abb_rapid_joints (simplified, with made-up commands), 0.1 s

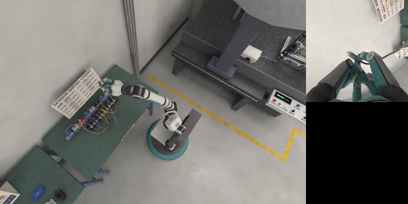R joints -41 2 39 -22 63 -70, 507 285 1604, 91 36 -21, -35 93 10, 21, tips 0 23 109, 10 -2 144, -16 -18 82, -5 8 143, -23 -7 146. Torso joints 511. Base. Camera -30 507 2529, 21 -33 -92, -80 -59 3
MoveAbsJ [-41.3,2.3,39.1,-21.7,63.2,-69.8], v10, fine, tool0;
g_MoveTo 21.4;
Set_thumb [0.0,23.3,109.4];
Set_index [10.1,-2.5,143.8];
Set_middle [-15.6,-18.2,81.8];
Set_ring [-4.5,7.5,143.2];
Set_little [-22.8,-7.2,146.3];
Set_torso [511.0];
Set_base [0.0,0.0,0.0];

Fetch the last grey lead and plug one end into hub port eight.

MoveAbsJ [-41.2,2.3,39.1,-21.6,63.2,-69.8], v300, fine, tool0;
g_MoveTo 18.2;
Set_thumb [0.0,27.8,100.2];
Set_index [3.7,2.5,139.4];
Set_middle [-12.6,-16.7,93.2];
Set_ring [1.6,1.0,137.9];
Set_little [-22.8,-7.1,146.3];
Set_base [1.0,57.1,0.0];
